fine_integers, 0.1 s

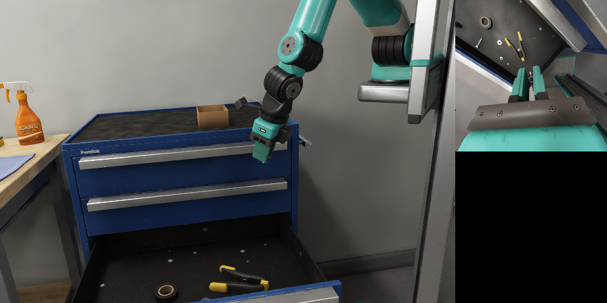R 442 285 375, 34 -7 -94, 6 -99 9, 12. Camera 25 980 639, 58 -76 -30, -81 -59 -5
44235,28483,37463,30109,1200,5280,1155

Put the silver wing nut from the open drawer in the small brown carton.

45343,29225,41893,30580,3556,5557,700
